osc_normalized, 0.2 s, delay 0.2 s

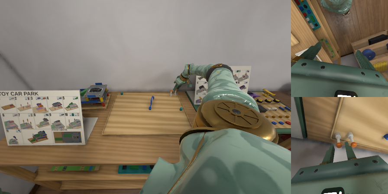R 341 -802 74, 31 -12 -94, 36 93 0, 34. L 387 138 263, -1 -1 -100, -1 100 -1, 110. Base. Head -54 39. Camera 142 -70 544, 46 -63 -62, -81 -59 0

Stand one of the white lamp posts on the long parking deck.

[0.004, -0.001, -0.010, 0.000, 0.000, 0.000, 0.39, 0.000, 0.000, 0.000, 0.000, 0.000, 0.000, -1.00, 0.000, 0.000, 0.000, 0.000, 0.000]
